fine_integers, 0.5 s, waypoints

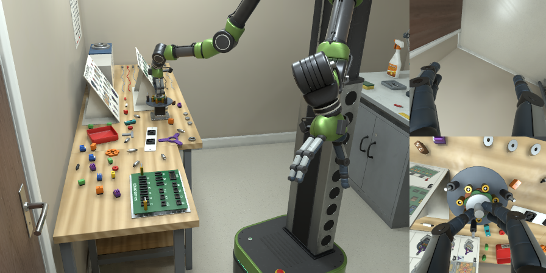R 442 -663 941, 0 0 -100, 0 100 0, 14, tips 0 -12 146, 12 15 148, -12 24 146. L 532 685 1184, 33 34 -88, -94 6 -33, 126, tips 0 75 145, 12 -74 147, -12 -74 147. Base. Camera 1101 1258 1654, -40 -81 -43, -90 44 1
44248,-66323,94099,-38,31407,54,1417,0,-1167,14622,1151,1532,14809,-1152,2388,14643,53176,68540,118446,-18659,18694,114,12610,0,7519,14543,1152,-7409,14653,-1151,-7409,14653,0,0,0

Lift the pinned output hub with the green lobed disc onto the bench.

44252,-66282,94111,-36,31406,56,933,0,-895,14511,1151,1122,14699,-1152,2362,14638,53183,68583,118416,-18674,18701,92,12610,0,7519,14543,1152,-7410,14652,-1152,-7410,14652,0,-12,-1
